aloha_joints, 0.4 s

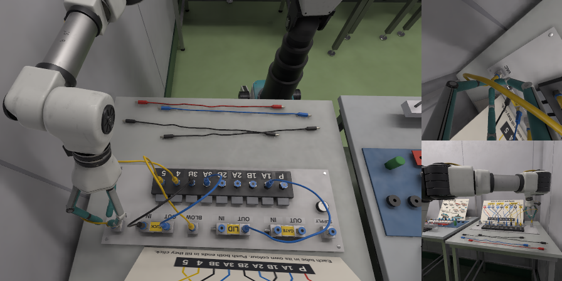R joints 94 69 -89 61 -100 65 62, 689 -630 100, 41 -20 -89, -31 89 -34, 14, tips 0 -15 199, 11 6 199, -11 6 199. Torso joints 303. Base. Camera 762 -381 654, -43 0 -90, 3 100 -1
[1.645, 1.204, -1.561, 1.065, -1.737, 1.127, 1.078, 0.08, 0.000, -0.015, 0.199, 0.011, 0.006, 0.199, -0.011, 0.006, 0.199, 0.303, 0.000, 0.000, 0.000]

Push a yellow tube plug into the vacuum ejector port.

[1.664, 1.211, -1.554, 1.077, -1.744, 1.155, 1.079, 0.11, 0.000, -0.016, 0.199, 0.014, 0.007, 0.200, -0.014, 0.008, 0.200, 0.303, 0.000, 0.000, 0.000]
